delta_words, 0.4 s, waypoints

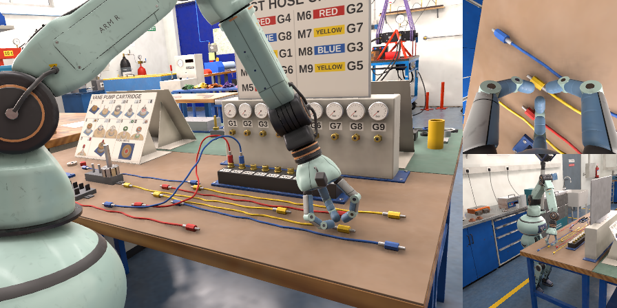R 196 361 726, 34 91 -23, -76 40 51, 21, tips 0 -18 133, 16 10 132, -16 9 133. Base. Camera 1179, -2 25 97, 100 9 0

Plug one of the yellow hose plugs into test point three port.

R down 17 near 1 tipaway 0t500500500i500500500m500500500
